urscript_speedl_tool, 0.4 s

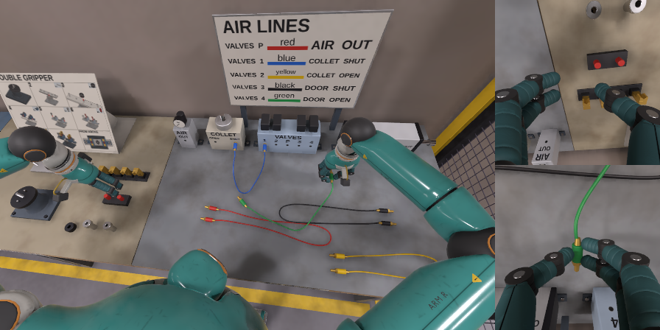R 212 671 363, -1 100 8, -100 -2 5, 7, tips 0 -13 145, 12 13 147, -12 11 147. L -457 576 303, 2 100 8, -96 0 29, 40, tips 0 29 145, 12 -28 147, -12 -28 146. Base. Camera 732, -7 85 53, 100 8 0

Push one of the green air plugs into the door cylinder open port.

speedl(in_tool([-0.078, -0.115, 0.002, 0.01, 0.01, 0.02]), a=5) # right
rq_move(255) # right
set_thumb([0.000, 0.000, 0.000]) # right
set_index([0.000, 0.000, 0.000]) # right
set_middle([0.000, 0.000, 0.000]) # right
speedl(in_tool([0.000, 0.000, 0.000, 0.00, 0.00, 0.00]), a=5) # left
rq_move(175) # left
set_thumb([0.000, 0.000, 0.000]) # left
set_index([0.000, 0.000, 0.000]) # left
set_middle([0.000, 0.000, 0.000]) # left
set_base([0.000, 0.000, 0.000])
